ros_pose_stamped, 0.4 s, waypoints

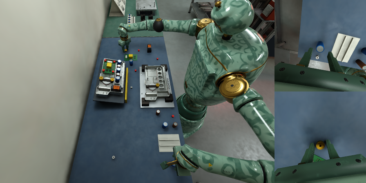R 624 -438 15, 0 -1 -100, -70 -71 1, 36. L 321 504 89, 0 0 -100, 1 -100 0, 47. Base. Camera 504 557 819, 1 -55 -84, -100 0 -1
right_pose: {position: {x: 0.6237, y: -0.4383, z: 0.0151}, orientation: {x: 0.926, y: -0.378, z: -0.001, w: 0.003}}
right_gripper: {position: 0.0361}
left_pose: {position: {x: 0.3214, y: 0.5040, z: 0.0885}, orientation: {x: -1.000, y: -0.006, z: -0.001, w: 0.000}}
left_gripper: {position: 0.0470}
base: {forward: 0.0000, left: 0.0000, turn_left: 0.000}

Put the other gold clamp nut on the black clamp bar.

right_pose: {position: {x: 0.6235, y: -0.4378, z: 0.0179}, orientation: {x: 0.926, y: -0.378, z: 0.000, w: 0.003}}
right_gripper: {position: 0.0141}
left_pose: {position: {x: 0.3213, y: 0.5042, z: 0.0884}, orientation: {x: -1.000, y: -0.006, z: -0.001, w: 0.000}}
base: {forward: -0.0001, left: 0.0000, turn_left: 0.000}
